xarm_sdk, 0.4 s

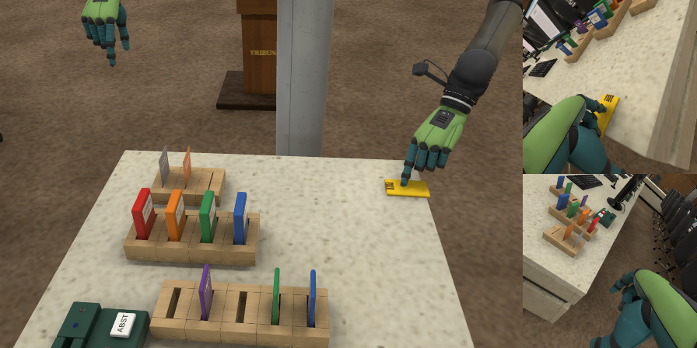R 347 -367 190, 1 5 -100, 99 13 2, 51, tips 15 2 124, 15 92 125, 6 44 74, -10 40 66, -21 39 59. L 417 304 14, 1 -1 -100, -84 54 -2, 73, tips 15 12 123, 15 -108 123, 6 -44 74, -10 -40 66, -21 -39 59. Camera 1225 152 581, -78 -18 -60, -21 98 -1
right.set_servo_cartesian([346.6, -367.4, 189.9, 179.1, -2.5, 97.3])
right.set_gripper_position(455)
right.move_thumb(14.6, 1.5, 124.4)
right.move_index(14.9, 92.1, 125.4)
right.move_middle(6.2, 43.8, 73.7)
right.move_ring(-10.0, 40.1, 66.3)
right.move_little(-21.2, 39.5, 59.5)
left.set_servo_cartesian([416.9, 304.0, 14.5, -178.9, -0.2, -122.5])
left.set_gripper_position(645)
left.move_thumb(14.8, 12.0, 122.7)
left.move_index(14.8, -107.7, 122.9)
left.move_middle(6.4, -44.1, 73.7)
left.move_ring(-9.7, -40.3, 65.6)
left.move_little(-21.5, -39.3, 59.3)

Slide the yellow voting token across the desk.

right.set_servo_cartesian([346.7, -367.4, 189.8, 179.1, -2.4, 97.3])
right.set_gripper_position(461)
right.move_thumb(14.1, 1.3, 124.4)
right.move_index(14.9, 92.4, 125.4)
right.move_middle(6.2, 43.9, 73.8)
right.move_ring(-10.1, 40.2, 65.6)
right.move_little(-21.7, 39.4, 59.0)
left.set_servo_cartesian([367.7, 312.7, 10.8, -180.3, -0.6, -122.7])
left.set_gripper_position(617)
left.move_thumb(14.9, 12.0, 122.6)
left.move_index(16.7, -100.1, 125.5)
left.move_middle(6.4, -44.1, 73.4)
left.move_ring(-9.7, -40.4, 65.7)
left.move_little(-20.9, -39.6, 58.5)
